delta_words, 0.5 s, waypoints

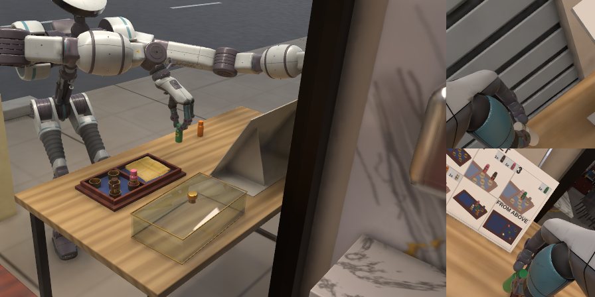R -107 645 1523, 1 100 0, 79 -1 -61, 11, tips 22 43 153, 30 73 154, 6 75 154. L 497 672 1737, 4 100 -3, -71 5 71, 11, tips 22 -41 153, 30 -71 155, 5 -73 155. Camera 803, 3 43 90, 100 -7 0

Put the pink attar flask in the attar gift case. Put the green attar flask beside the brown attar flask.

R left 65 up 5 near 65 tipaway 0 close 11t501511497i499494497m500497498 L left 40 up 25 away 38 tipaway 0 close 11t501489497i500507497m501505498
